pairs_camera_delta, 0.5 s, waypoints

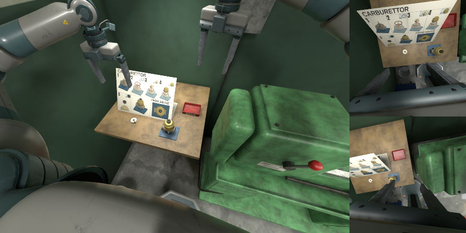R 143 -192 472, 0 62 79, 83 44 -35, 88. L -274 -160 577, 0 61 79, 97 18 -14, 128. Base. Head 18 52. Camera 1561, 0 -61 -79

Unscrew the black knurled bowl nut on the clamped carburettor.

R: position x=-49 y=+48 z=+57 rotation rx=+0.2 ry=+37.4 rz=+48.6 grip=-32 | L: position x=+0 y=+0 z=+0 rotation rx=+0.0 ry=+0.0 rz=+0.0 | base forward=+0 left=+0 turn_left=+0.0
